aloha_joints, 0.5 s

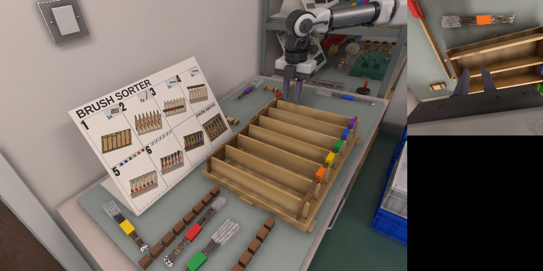R joints 57 102 -88 104 -78 89 -43, 732 -34 932, 0 0 -100, -100 0 0, 26. Torso joints 597. Base. Camera 455 673 1308, 58 -57 -58, -75 -65 -10
[0.991, 1.786, -1.540, 1.814, -1.356, 1.551, -0.746, 0.24, 0.597, 0.000, 0.000, 0.000]

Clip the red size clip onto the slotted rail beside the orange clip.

[0.967, 1.757, -1.577, 1.470, -1.392, 1.583, -1.066, 0.24, 0.597, 0.000, 0.000, 0.000]
